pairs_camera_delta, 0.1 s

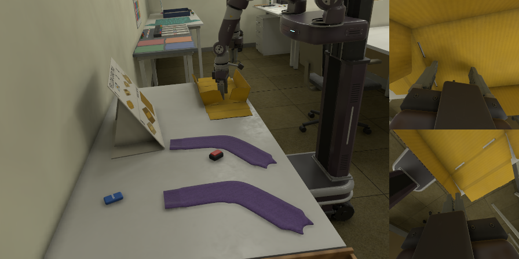R 213 -374 1675, 8 89 45, -93 -10 35, 8. L 138 -173 1494, 9 89 44, 26 -45 85, 77. Base. Camera 556, -8 -89 -45

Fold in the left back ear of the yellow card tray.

R: position x=+17 y=-5 z=+10 rotation rx=-0.5 ry=-7.5 rz=-3.9 grip=+1 | L: position x=-1 y=+1 z=+2 rotation rx=-0.6 ry=-6.0 rz=-2.5 grip=+4 | base forward=+0 left=+0 turn_left=+0.0
